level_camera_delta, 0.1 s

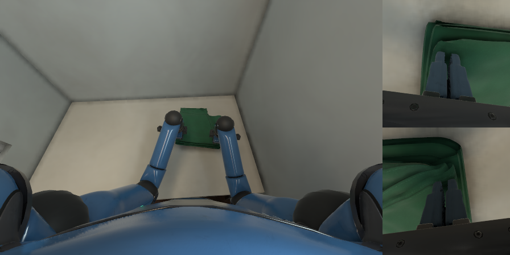R 138 720 377, -3 98 18, -12 17 -98, 8. L -62 717 401, 7 98 17, 10 -17 98, 8. Base. Head 0 57. Camera 808, 0 84 54, 100 0 0

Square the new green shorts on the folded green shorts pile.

R505477494506501500509 L496479495507500499509 B500500500 E499500
